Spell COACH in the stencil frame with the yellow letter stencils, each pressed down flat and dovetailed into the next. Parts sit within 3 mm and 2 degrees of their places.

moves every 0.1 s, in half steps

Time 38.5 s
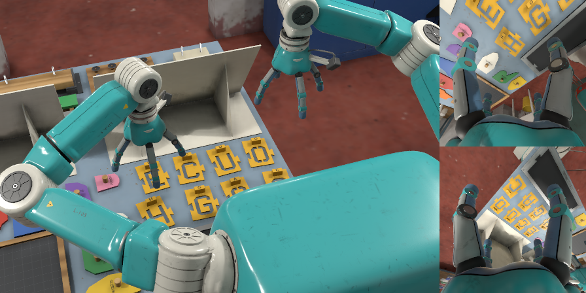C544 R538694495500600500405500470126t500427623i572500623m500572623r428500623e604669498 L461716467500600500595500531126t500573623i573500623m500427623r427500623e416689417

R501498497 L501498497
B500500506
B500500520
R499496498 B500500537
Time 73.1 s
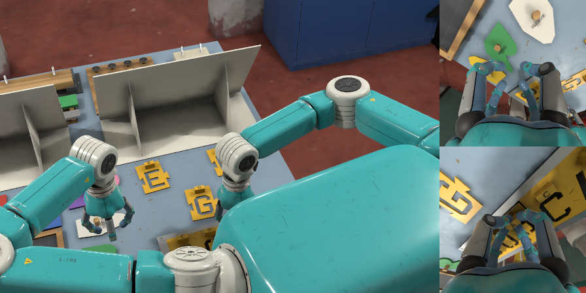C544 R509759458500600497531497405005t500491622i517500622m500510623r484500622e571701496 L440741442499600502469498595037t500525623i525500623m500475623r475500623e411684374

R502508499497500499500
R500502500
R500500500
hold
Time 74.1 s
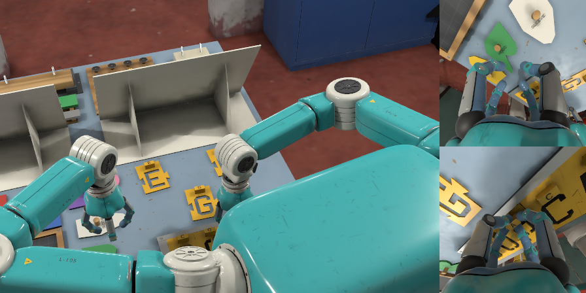C544 R509761459501600496530496405005t500491622i517500622m500510623r484500622e571703496 L440741442499600502469498595037t500525623i525500623m500475623r475500623e411684374

R502506499
Rt500521485i467501476m500467472r533501475
R502498499i467501476r533501475
Ri467501476r533501475
Ri467501476r533501475
Ri467501477r533501476
Ri467501477r533501476
Rt500516490i474501484m500473481r526501483
Rt500506497i490500496m500490495r510500496
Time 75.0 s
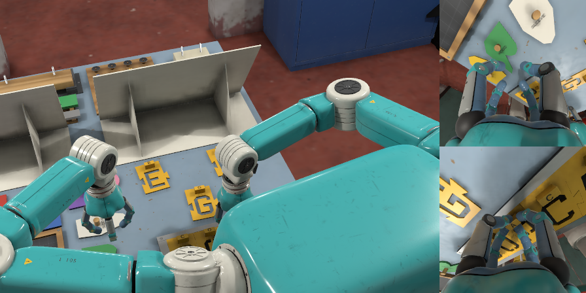C544 R509761459501600496530496405006t500490622i517500623m500510623r483500623e572703496 L440741442499600502469498595037t500525623i525500623m500475623r475500623e411684374

R502496499t500499500i501500500m500501500r499500500
Rt500498500i502500500m500502500r498500500
Rt500497499i503500499m500503499r498500499
Rt500496499i503500499m500503499r497500499
R500496500t500488500i510500500m500513500r490500500
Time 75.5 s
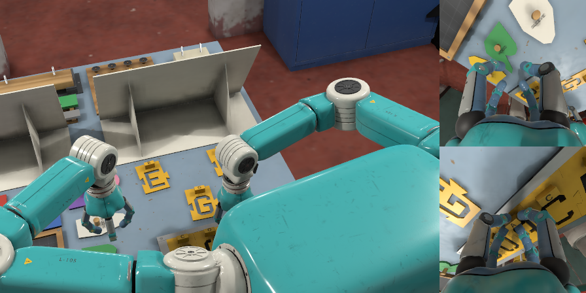C544 R509761459501600496531496405013t500487622i520500622m500513622r481500622e572703496 L440741442499600502469498595037t500525623i525500623m500475623r475500623e411684374

R499484498t500489501i508500501r492500501
R499470498i503500501r496500501
R498452501t500497501
R498436505r501500500
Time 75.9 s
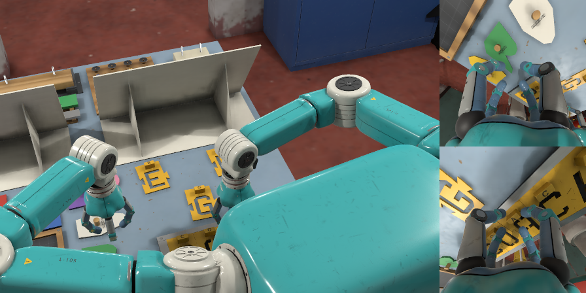C544 R509757459501600496531496405035t500476623i527500623m500524623r474500623e571700496 L440741442499600502469498595037t500525623i525500623m500475623r475500623e411684374

R499420507
R498412505t500499500
R497420504
R497440504
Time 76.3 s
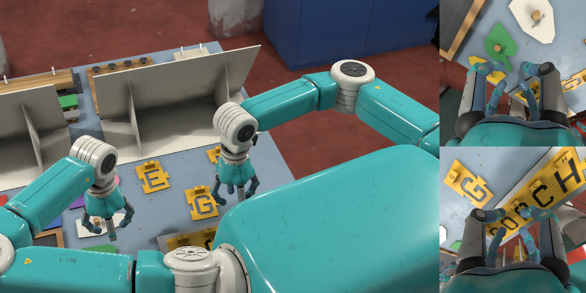C544 R508739460500600496531496405037t500475623i526500623m500525623r474500623e571691497 L440741442499600502469498595037t500525623i525500623m500475623r475500623e411684374

R499466503
hold
hold
hold
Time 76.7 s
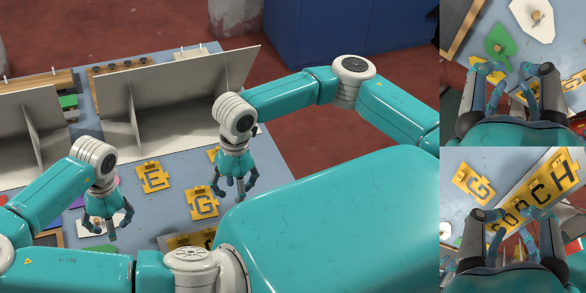C544 R508735461501600496530496405037t500475623i526500623m500525623r474500623e571688497 L440741442499600502469498595037t500525623i525500623m500475623r475500623e411684374

hold
hold
hold
hold
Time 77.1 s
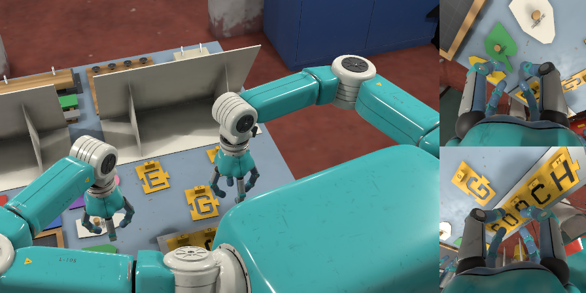C544 R508735461501600496530496405037t500475623i526500623m500525623r474500623e571688497 L440741442499600502469498595037t500525623i525500623m500475623r475500623e411684374

hold
